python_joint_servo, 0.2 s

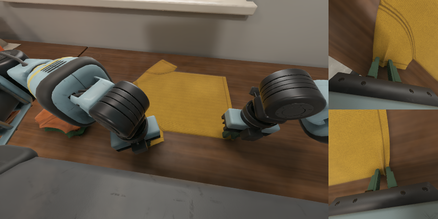R joints 121 51 -84 134 87 -94 83, 398 -194 754, 1 -1 -100, -1 -100 1, 17. L joints 121 30 -85 139 88 -95 136, 326 92 754, 0 0 -100, 46 -89 0, 23. Torso joints 230. Base. Head 8 57. Camera 236 10 1115, 54 8 -84, 14 -99 0
right.servo_j([2.115, 0.891, -1.462, 2.335, 1.525, -1.641, 1.448])
right.gripper.move(0.017)
left.servo_j([2.118, 0.521, -1.486, 2.428, 1.528, -1.662, 2.382])
left.gripper.move(0.023)
torso.move(0.230)
base.move(0.000, 0.000, 0.000)
head.move(0.138, 0.993)

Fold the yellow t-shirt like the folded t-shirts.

right.servo_j([2.109, 0.888, -1.463, 2.334, 1.521, -1.632, 1.451])
right.gripper.move(0.013)
left.servo_j([2.112, 0.521, -1.492, 2.427, 1.519, -1.660, 2.381])
left.gripper.move(0.013)
head.move(0.135, 0.993)
